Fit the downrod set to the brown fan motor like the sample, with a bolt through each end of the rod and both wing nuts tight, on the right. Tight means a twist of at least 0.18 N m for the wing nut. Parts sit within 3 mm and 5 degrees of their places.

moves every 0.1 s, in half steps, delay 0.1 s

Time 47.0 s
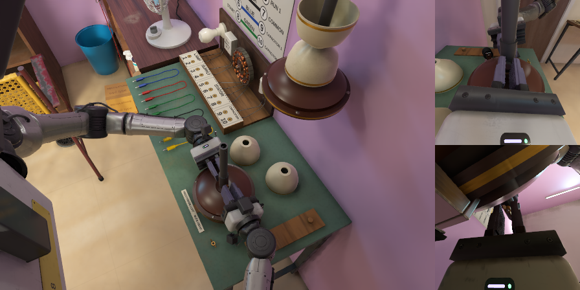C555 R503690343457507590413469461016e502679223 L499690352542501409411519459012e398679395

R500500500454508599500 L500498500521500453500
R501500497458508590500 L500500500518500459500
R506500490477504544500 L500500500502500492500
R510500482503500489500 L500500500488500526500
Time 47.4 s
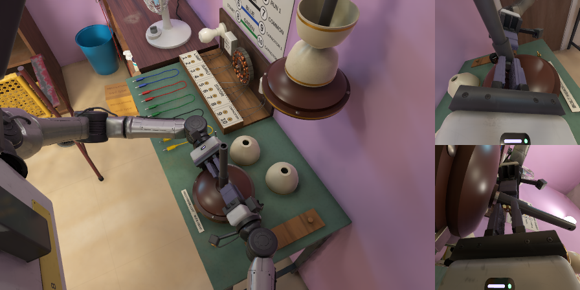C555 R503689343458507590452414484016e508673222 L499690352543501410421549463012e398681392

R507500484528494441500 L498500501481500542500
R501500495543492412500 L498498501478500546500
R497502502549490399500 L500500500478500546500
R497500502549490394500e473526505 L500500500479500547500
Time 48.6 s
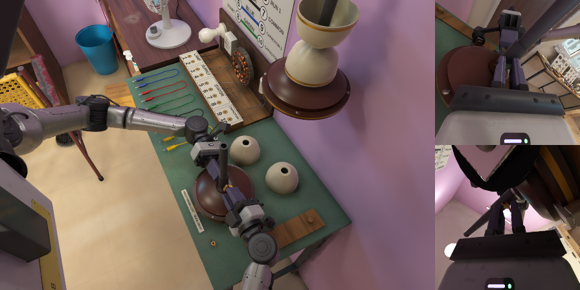C555 R504690341457508590462589473016e493686223 L499690352542500409422450463012e400674400

R493500516511498475500
hold
R500500500500500500500
R500500500
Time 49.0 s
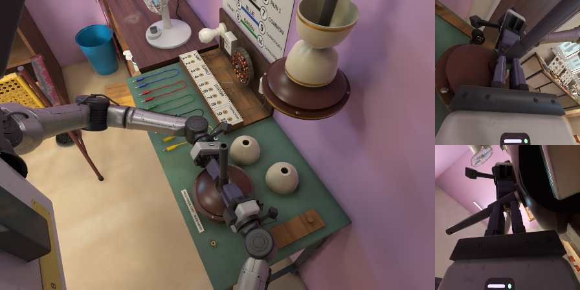C555 R503690343457509590477595480016e492687226 L499690352542500409422448464012e400674400

R500500500497500507500 L500500500501500497500
R500500500482504541500 L500500500509500483500
R500500500466506576500 L500500500516500465500
R502500499456508594500 L500500500520500455500
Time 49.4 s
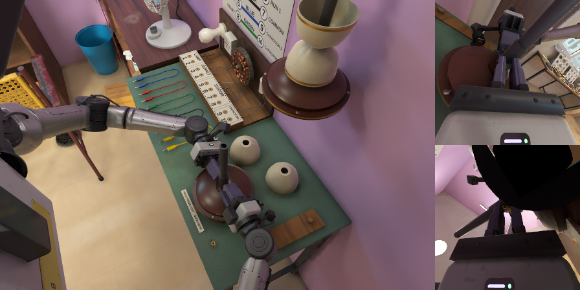C555 R503690343457508590459587473016e493687225 L499690352542501409418456462012e400674399

R502500499453508598500e529478490 L500500500522500454500
R502500499454510599500e531476489 L502498499522500454500
R500500500454510599500 L500500500522500454500
R500500500453508600500 L499500498521500453500
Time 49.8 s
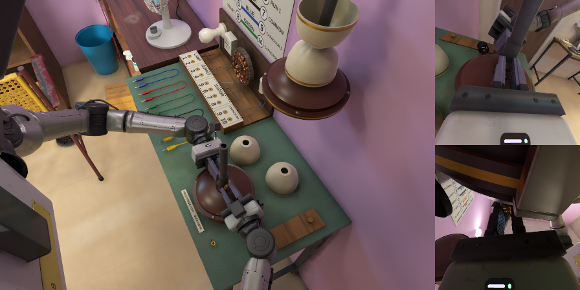C555 R503690343457507590414527457016e498683224 L499690352542501409410492458012e399677397

R500500500454508599500 L500500500519500454500
R502500499454508599500 L500500500520500455500
R502500499454508599500 L499498498522502454500
R500500500453508598500e532466495 L500500500522500454500e499506494
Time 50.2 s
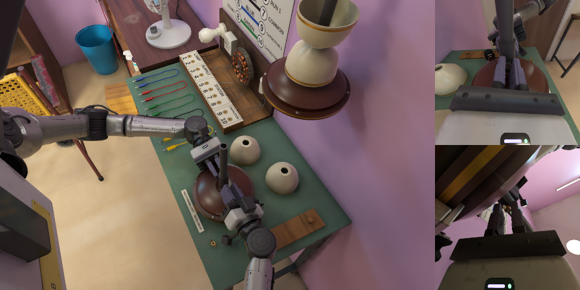C555 R503690343457506590420450465016e503678223 L499690352543501410413528459012e398680394

R501500497457508588500 L500500500519500461500
R506500490477504544500 L500498500504500491500
R508500481504500491500 L499500498488500526500
R505500485528494441500 L498500501479500543500
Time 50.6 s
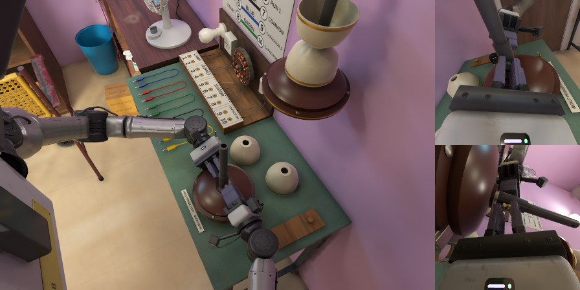C555 R504689342458507590450415484016e508673221 L499690352543501410419545462012e398681393

R501500495542492410500 L498500501478500546500
R500500500546492398500 L500500500478500546500
R498500501548490397500e474526506 L500500500479500547500
R499500503548490397500e475524508 L500500500478500546500
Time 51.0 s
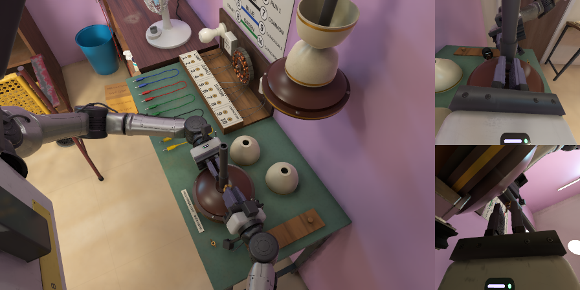C555 R504690340457507590413468462016e503678220 L499690352543501410410509457012e398679395

R501500502550490396500e473526509 L500498500478500546500
R500500500550490396500e472526507 L500500500480500545500
R500500500550492396500 L500500500480500545500
R500500500548492397500 L500500500478500546500
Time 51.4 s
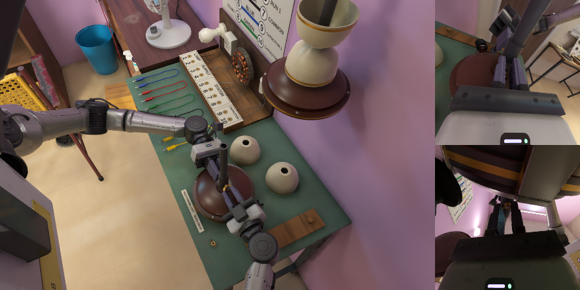C555 R504690340456507590423548458016e498683222 L499690352542501409413473459012e399676398

R498500501546492401500 L500500500479500543500
R494498510536492423500 L500500500488500526500
R491500520520496455500 L501498502497500507500
R493500516492502514500 L500500500509500483500
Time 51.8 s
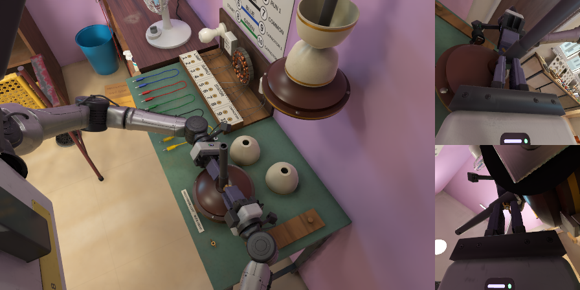C555 R504690342456508590470593477016e492687224 L499690352542500409423448464012e399674400

R497500507468506568500e520484498 L500500500516500465500
R502500499457508596500e527478491 L502500499520500455500
R503500498454508599500 L502500499521500453500
R502500499453508600500 L500498500521500453500
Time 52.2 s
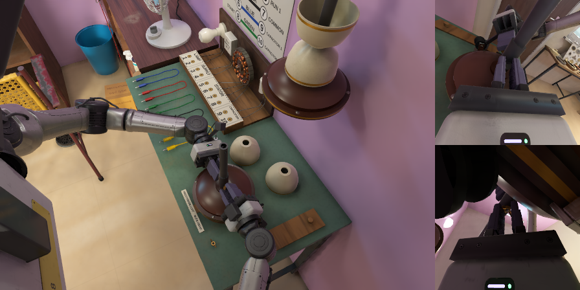C555 R503690343456507590432562462016e495685225 L499690352542501409413473459012e399676398

R500500500453510600500 L498498501522500454500
R500500500454510599500 L500500500522500454500e499508494
R500500500454508599500 L500500500519502454500
R500500500453508598500e532470495 L500500500519502454500
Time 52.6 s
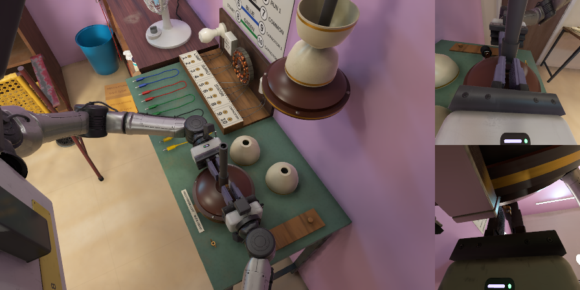C555 R503690343457507590410488458016e500681223 L499690352543501410410510458012e398678396

R502500499452508599500e534466494 L500500500522500454500
R502500499453510598500e530468496 L501500497522500454500
R502500499458508590500e526472496 L500500500519500461500
R506500490480504545500 L500500500502500492500
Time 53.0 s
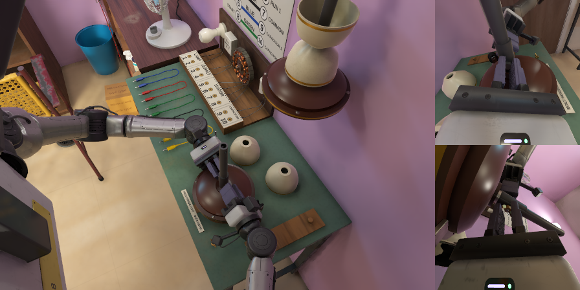C555 R503689343458507590442421479016e506675222 L499690352543501410419545462012e398681393

R508500481506500490500 L500500500488500526500
R505502485527494440500 L500500500481500542500
R500500496540492411500 L499500498478500546500
R498500501547490400500 L500500500478500546500
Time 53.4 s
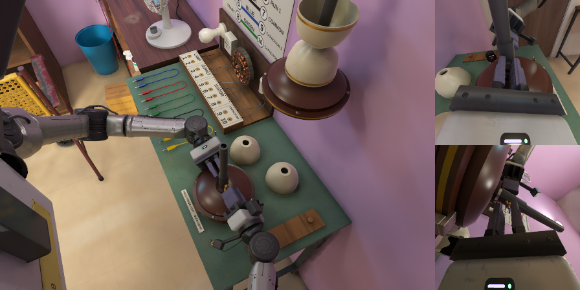C555 R504690341457507590431433473016e506675220 L499690352542501409413528459012e398680394

R500500500550490396500 L500500500479500547500
R502500499550490396500e474524506 L500500500479500547500
R500500500550492396500 L500500500478500546500
R500500500548492397500 L500500500480500545500
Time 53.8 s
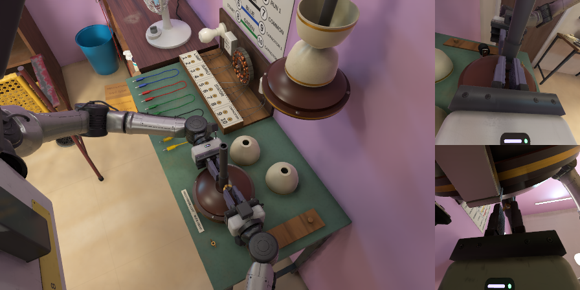C555 R504690340456507590411509456016e500681221 L499690352542501409410490458012e399678396

R500500500547492395500 L500500500480500545500
R500498500549490394500 L500498500478498546500
R499500503546490401500e480516510 L500500500481498542500
R494500510537494425500e486510515 L500500500488500526500
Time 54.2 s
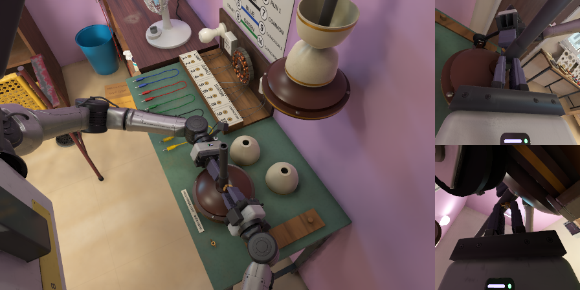C555 R504690340456508590449580468016e494686223 L499690352543501410419456462012e399675398

R492500519521496457500e492506519 L500500500497500507500
R493500516493502516500 L500498500509500483500
R497500507468506568500 L500500500516500465500e500506496
R500500500456508594500 L500500500520502455500
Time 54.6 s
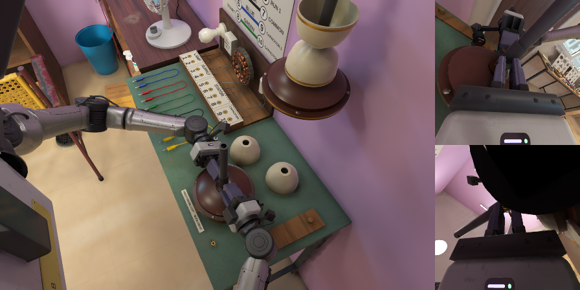C555 R503690344457508590460587473016e492687226 L499690352543501410419456461012e399675399

R502500499453508600500 L502500499521500453500
R502500499453508600500 L500500500521500453500
R500500500454508599500e529476490 L500500500522500454500
R500500500453510598500 L500500500522500454500
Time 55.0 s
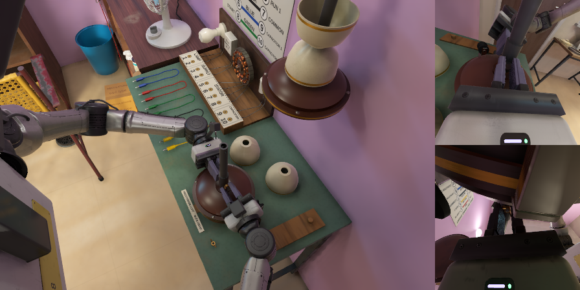C555 R503690343456507590414527456016e496684224 L499690352542501409410492458012e399677397

R502500499453510598500 L500500500520500455500
R502500499454508599500 L499500498520500455500
R500500500454508599500 L499500498522502454500
R500500500452508599500 L500500500522502454500
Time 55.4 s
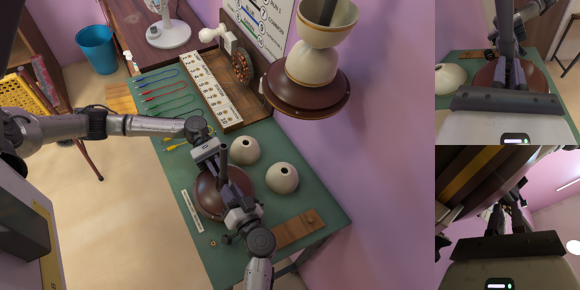C555 R503690343457506590420451465016e502679223 L499690352543501410413528459012e398680394

R502500499457508591500 L500498500519502458500
R502500499472506559500 L500500500511500472500
R499500498488502523500
R500500500
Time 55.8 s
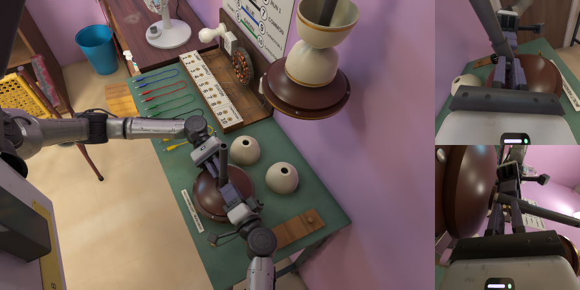C555 R503689343458507590457411487016e507674222 L499690352543501410423553464012e398682392

hold
R501500497502500496500 L498500501499500503500
R506500490508500486500e499500491 L498500501492500519500
R508500481516498467500 L499500498484500535500
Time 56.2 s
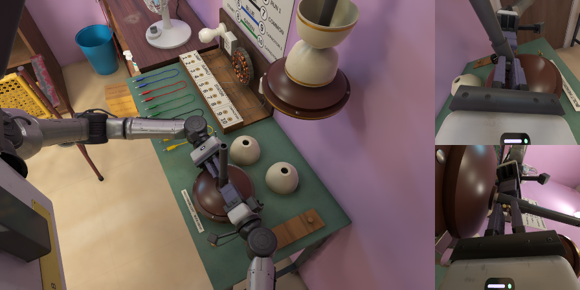C555 R503689343458507590455412486016e507674222 L499690352543501410422551464012e398682392

R505500485529494436500 L499500498480500545500e503484517
R501500495540492411500 L499500498478500546500e504484519
R498500501547490400500 L500498500478500546500
R498500501548490397500 L500500500478500546500
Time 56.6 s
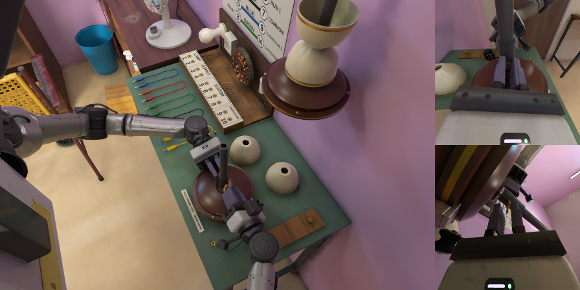C555 R504690341458507590421449467016e504677220 L499690352543501410411518458012e398679395

R500500500548490397500 L500500500478500546500
R500500500548490397500e473524509 L500500500478500546500
R500500500548492397500e475522508 L500500500480500545500
R500500500548492397500e475520508 L500500500480500545500
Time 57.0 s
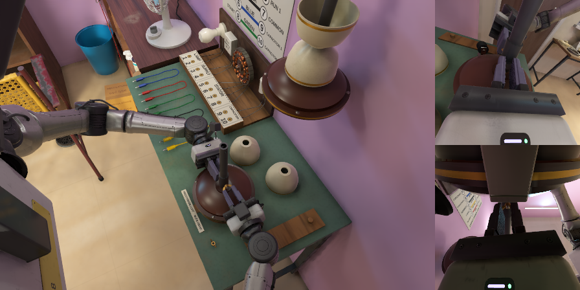C555 R504690341456508590415529456016e498683222 L499690352542501409411481458012e399677397

R498500501550490396500e476520510 L500500500480500545500
R499500503547490400500 L500500500481500542500
R494500510536492423500 L500500500488500526500
R492500519519496458500 L500498500497500507500
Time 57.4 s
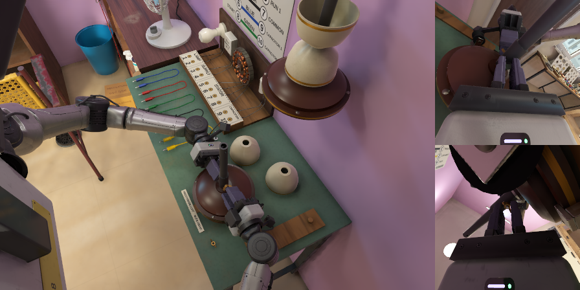C555 R504690341456508590463589474016e493687224 L499690352542501409422450463012e399674399

R493500516493502516500 L500500500509500483500
R497500507468506568500 L500500500516500465500
R502500499456508594500 L502500499520500455500
R503500498453510600500e526478489 L502500499521500453500
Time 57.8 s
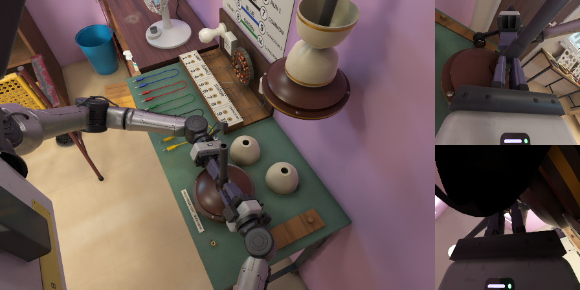C555 R503690344456508589445577466016e492687226 L498690352542501409415465460012e399675399

R500500500453510600500e528476488 L500500500521500453500
R500500500454510599500e527478491 L500500500522500454500
R500500500454508599500e525480492 L500500500520500455500
R500500500454508599500e526476494 L500500500520500455500
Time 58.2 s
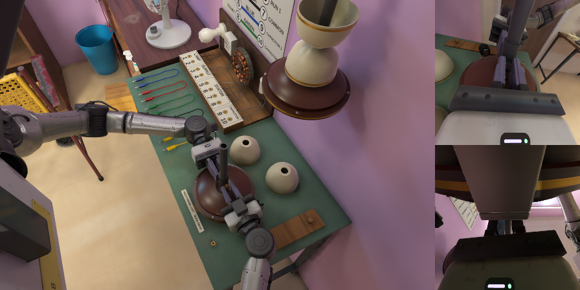C555 R503690343457507590410507457016e498683224 L499690352543501409409501457012e399678396

R502500499453508598500 L500500500522500454500
R502500499453508598500 L500498500522502454500
R500500500453508598500 L500500500520502455500
R501500497458508590500 L500500500518500459500
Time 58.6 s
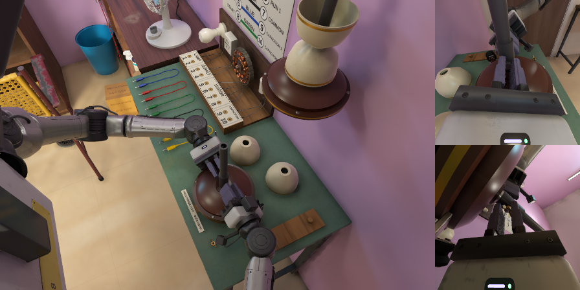C555 R503690343457507590430435472016e503678223 L499690352542501409415537461012e398680393

R506500490478504546500 L500500500504500491500
R509500480504500491500 L500500500488500526500e501490513
R507500484527496440500 L500500500479500543500
R501500495542492410500e477522497 L500500500478500546500
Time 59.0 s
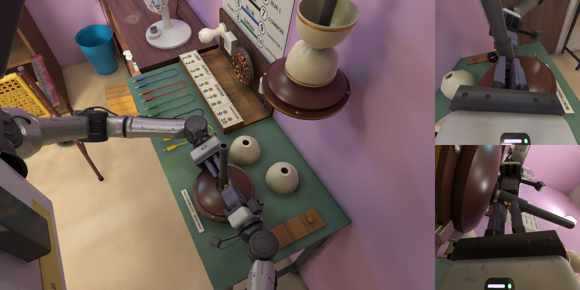C555 R504690341458507590444420480016e506675221 L499690352542501409415536461012e398681393

R498498501548490397500e474524506 L500500500478500546500
R500500500550490396500e472526507 L500500500478500546500
R500502500548490397500 L500500500478500546500
R498500501548492397500 L500500500480500545500
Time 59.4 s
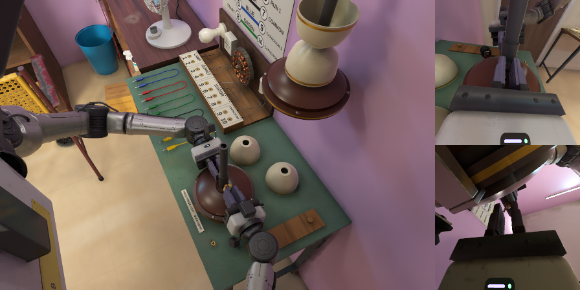C555 R504690341457507590410489458016e500680221 L499690352542500409409500458012e399678395

R498500501548492397500 L500500500480500545500
R500500500548490397500 L500500500479500547500
R500500500548490397500e478518511 L500498500478498546500
R501500502547490400500e483514510 L500498500481500542500
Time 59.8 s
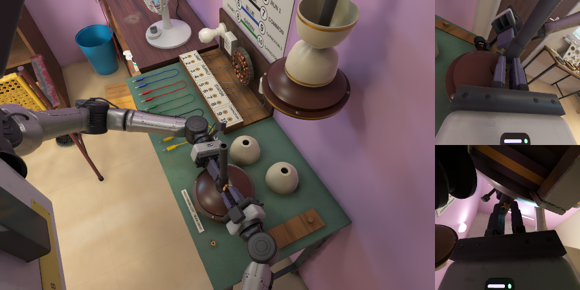C555 R504690341456508590434565462016e494686223 L499690352542501409416464461012e399676398

R496500512536494423500 L500500500488500526500
R492500519520496455500 L500500500497500507500
R493498516493502516500 L500500500509500483500
R499500505468506568500 L500500500516500465500
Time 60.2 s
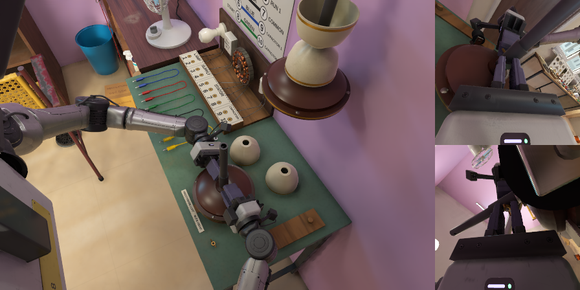C555 R503690343456508590472593478016e491688226 L499690352542501409422450463012e399674399

R502500499456508594500 L502500499520500455500
R502500499454508599500e524482490 L501500497521500453500
R500500500453510600500e526480489 L500500500522500454500
R500500500453510600500e527478491 L500500500522500454500
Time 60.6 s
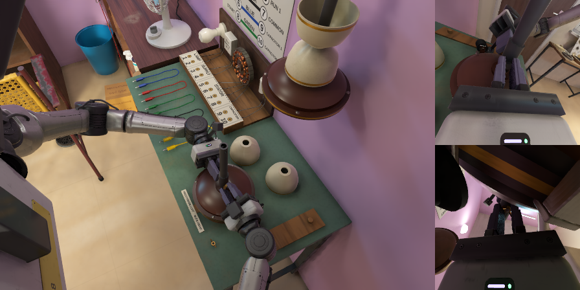C555 R503690343456507590422546458016e494686225 L499690352543501410411483458012e399677397

R500500500454510599500e525478492 L500500500522500454500
R500500500454508599500 L500500500522500454500
R500500500454508599500 L500500500522502454500
R500500500454508599500 L500500500522502454500e499508491
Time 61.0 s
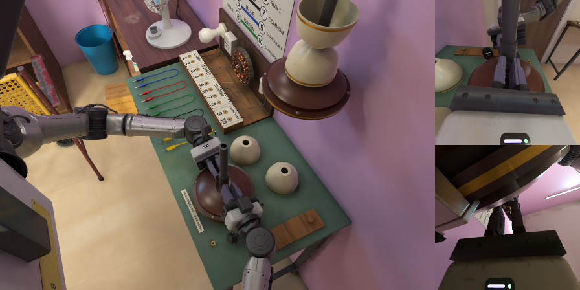C555 R503690344457507590414468461016e500681224 L499690352543501410411519458012e398679395

R502500499453508598500 L500500500520500455500e499508491
R502500499456508589500 L500500500516500460500e498508492
R506500490477504544500 L500500500504500491500e499502498
R509500480506500490500 L500500500489500525500
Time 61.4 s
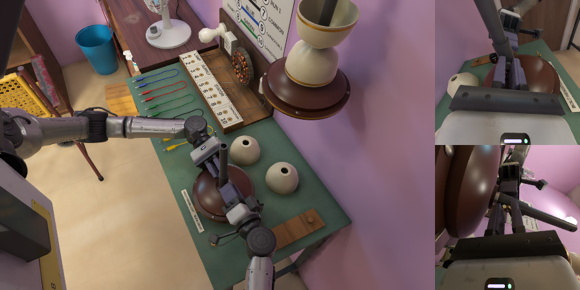C555 R503690344458507590452414485016e505676223 L499690352543501410421549463012e398681393

R506500483528494441500 L500498500481500542500
R500500496543492412500 L500500500478500546500
R498498501549490399500e474526506 L500500500478500546500
R498500501548492397500 L500500500478500546500
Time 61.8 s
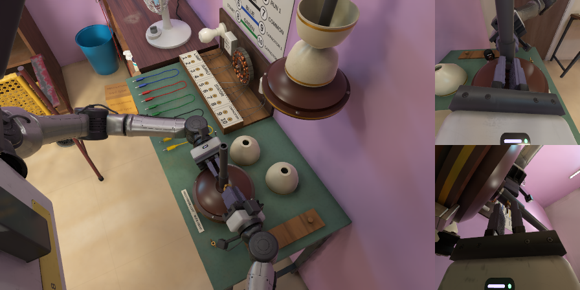C555 R504690341457506590421449466016e502679221 L499690352542501409411519459012e398680394

R502500499547492395500 L499500498478500546500
R500502500547490395500 L500500500478500546500
R501500502550490396500 L500500500478500546500
R500500500548490397500e476520510 L500500500480500545500
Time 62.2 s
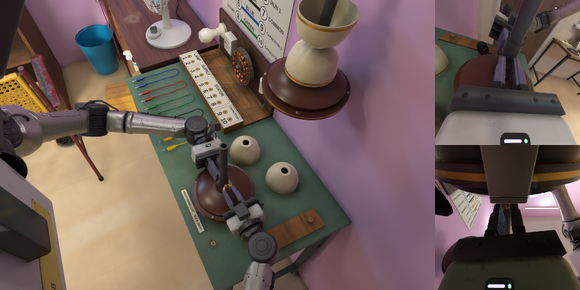C555 R504690341456508590415529456016e497684222 L499690352542500409411482459012e399677397

R500500500548492397500e479516508 L500500500480500545500
R498500501546492401500e480514510 L500500500481500542500
R494500510536492423500e484512516 L500500500487498529500
R491500520524494451500e489508521
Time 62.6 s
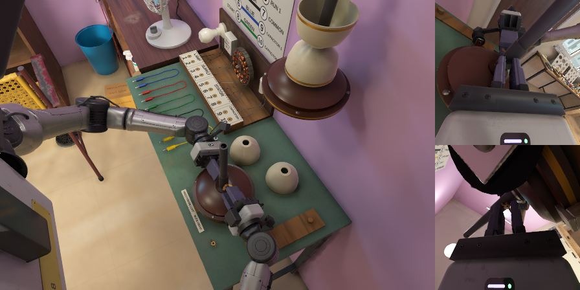C555 R504690341457509590462589473016e492688224 L499690352542500409422450463012e399675399

R493500516512498477500
hold
hold
R500500500500500500500
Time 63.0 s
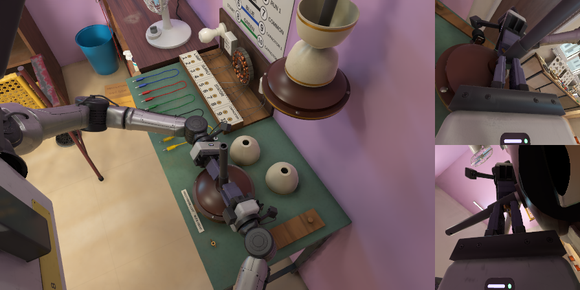C555 R503690344456508590477595480016e490689227 L499690352543501410423448463012e399674399

hold
R500500500490502522500 L500498500506502490500
R500500500472506559500 L500500500513502471500
R502500499459508587500 L502500499519500458500
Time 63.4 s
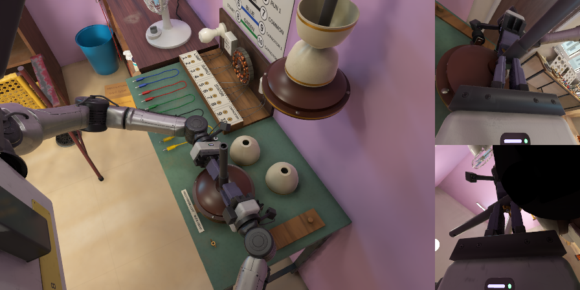C555 R503690344456508590466591475016e491688227 L499690352542501409420453462012e399675399

R502500499455508597500 L502500499520500455500
R500500500454508599500e525480492 L500500500520500455500e498508492
R500500500454510599500 L500500500519500454500
R501500502454510599500 L500500500521500453500
